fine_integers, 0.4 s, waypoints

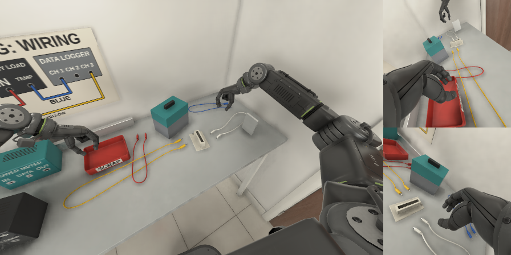R 587 -322 168, -9 17 -98, 88 48 0, 24, tips 13 21 105, 20 58 105, 5 58 105, -8 34 56, -18 33 50. L 531 217 154, -23 -11 -97, -45 89 1, 24, tips 13 -21 104, 20 -58 105, 5 -58 105, -8 -34 55, -18 -33 50. Base. Head -18 46. Camera 131 -25 582, 66 -22 -72, -31 -95 0
58682,-32166,16776,-15138,-25610,-1450,2446,1256,2082,10461,1991,5813,10533,506,5763,10523,-818,3375,5581,-1806,3256,5046,53065,21738,15391,6727,-28077,785,2427,1292,-2088,10447,2010,-5772,10528,515,-5779,10509,-819,-3394,5535,-1815,-3273,4987,0,0,0,-3165,8028

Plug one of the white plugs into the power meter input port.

58603,-31240,4045,-15135,-25613,-1454,2388,1269,2148,10423,1987,5807,10534,506,5760,10464,-824,3362,5618,-1791,3260,5053,53059,21747,15392,6730,-28077,771,2421,1306,-2066,10450,2016,-5790,10532,512,-5766,10511,-821,-3394,5544,-1785,-3273,4914,2,4,0,-3140,8030
